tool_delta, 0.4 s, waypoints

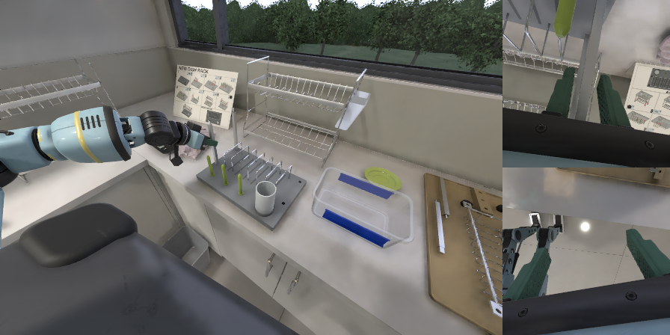R 456 246 -23, 0 100 0, 97 0 -26, 90. L -151 357 524, 48 62 62, -79 0 61, 28. Base. Head 26 43. Camera 1354, 0 68 73, 100 0 0

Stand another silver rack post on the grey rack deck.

L445491416 B500500500
